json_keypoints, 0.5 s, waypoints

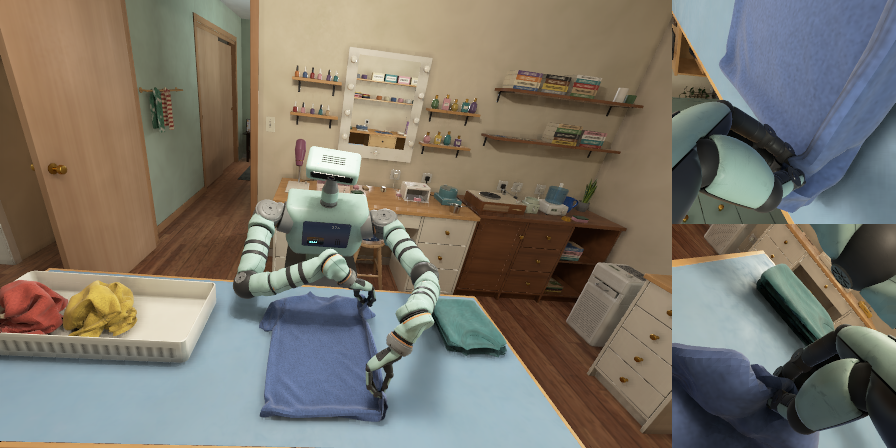R 423 129 874, 1 19 -98, 0 98 19, 0, tips 12 41 101, 18 48 105, 4 47 105. L 729 127 852, 43 18 -89, 0 98 19, 0, tips 14 -38 102, 18 -48 105, 4 -43 103. Base. Camera 1221 -96 1514, -91 11 -41, 7 99 11
{"right": {"points": [422.8, 106.0, 991.6, 423.5, 119.0, 871.9, 423.5, 138.7, 875.7], "thumb": [12.5, 40.6, 101.0], "index": [18.5, 47.8, 105.4], "middle": [3.7, 46.5, 105.0]}, "left": {"points": [677.9, 106.1, 958.7, 728.9, 137.2, 854.2, 729.0, 117.6, 850.3], "thumb": [14.5, -37.7, 101.7], "index": [17.7, -48.3, 105.1], "middle": [4.3, -42.8, 102.9]}, "base": [0.0, 0.0, 0.000]}

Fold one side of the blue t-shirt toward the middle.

{"right": {"points": [424.0, 61.8, 992.2, 424.0, 82.7, 873.6, 423.9, 102.0, 878.7], "thumb": [18.0, 68.9, 81.6], "index": [15.5, 20.0, 89.5], "middle": [4.2, 33.1, 97.7]}, "left": {"points": [677.9, 76.9, 960.4, 729.0, 114.9, 858.2, 729.0, 95.6, 853.0], "thumb": [19.0, -68.5, 80.7], "index": [16.2, -22.2, 90.7], "middle": [4.1, -34.0, 97.9]}}
